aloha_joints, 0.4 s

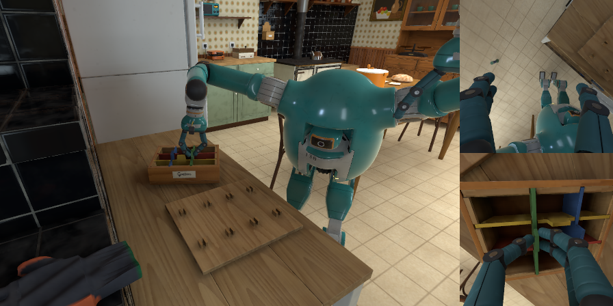R joints 137 125 -107 130 92 -88 93, 354 -451 91, 5 -12 -99, 47 -87 13, 5, tips 0 -12 145, 12 11 146, -12 10 146. L joints 147 76 -75 94 -58 115 -31, 448 222 350, 0 0 -100, 0 -100 0, 126, tips 0 75 145, 12 -74 147, -12 -74 147. Torso joints 356. Camera 1078 41 512, -81 -38 -44, -42 91 0
[2.564, 1.330, -1.303, 1.649, -1.012, 2.007, -0.545, 1.00, 0.000, 0.075, 0.145, 0.012, -0.074, 0.147, -0.012, -0.074, 0.147, 2.388, 2.187, -1.870, 2.267, 1.604, -1.530, 1.620, 0.04, 0.000, -0.012, 0.145, 0.012, 0.011, 0.146, -0.012, 0.010, 0.146, 0.356]

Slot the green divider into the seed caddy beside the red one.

[2.564, 1.330, -1.303, 1.649, -1.012, 2.007, -0.546, 1.00, 0.000, 0.075, 0.145, 0.012, -0.074, 0.147, -0.012, -0.074, 0.147, 2.443, 2.183, -1.687, 2.251, 1.742, -1.722, 1.631, 0.35, 0.000, -0.035, 0.146, 0.012, 0.033, 0.146, -0.012, 0.034, 0.146, 0.356]
